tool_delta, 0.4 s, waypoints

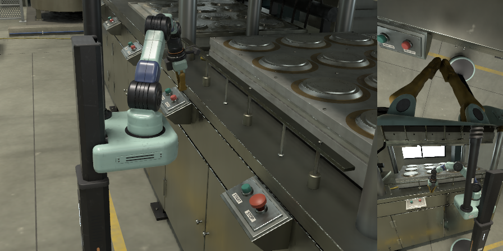R -7 553 1613, 17 96 20, 30 14 -94, 0. Camera 1537, 1 40 92, 100 -3 0

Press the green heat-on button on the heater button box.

R474337524553523504500
